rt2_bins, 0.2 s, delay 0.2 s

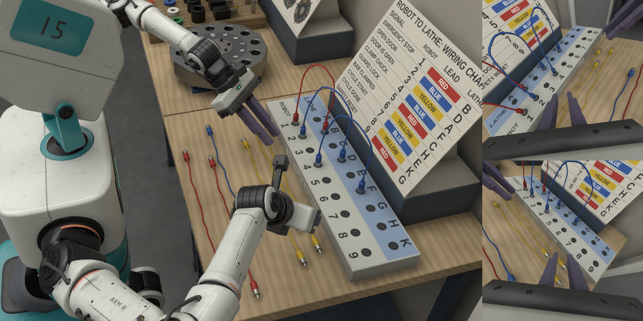R 523 -164 105, 57 35 -74, 65 -74 15, 23. L 528 108 105, 52 -43 -74, -74 -67 -13, 23. Base. Camera 184 -823 973, 20 69 -69, 96 -28 0

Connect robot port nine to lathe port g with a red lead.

0 111 125 127 106 140 140 208 111 136 127 152 139 118 208 128 128 128
